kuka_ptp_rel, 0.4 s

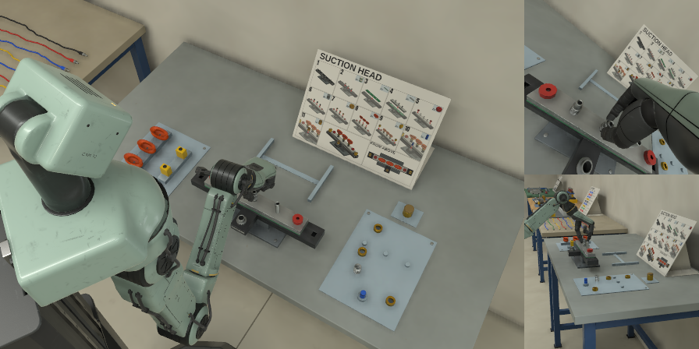R joints -41 -2 130 -6 -92 8, 415 285 128, 0 0 -100, 86 51 0, 7, tips 20 37 149, 21 70 150, 8 54 76, -13 52 67. Torso joints 730. Base. Camera 104 -464 1326, 24 54 -81, 89 -45 -4

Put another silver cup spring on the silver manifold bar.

PTP_REL {A1 0.04, A2 -0.44, A3 -0.59, A4 0.03, A5 1.03, A6 0.08}
GRIP(0.0)
SET_thumb({thumb_x -0.4, thumb_y -1.6, thumb_z 0.6})
SET_index({index_x -0.7, index_y 2.3, index_z 0.3})
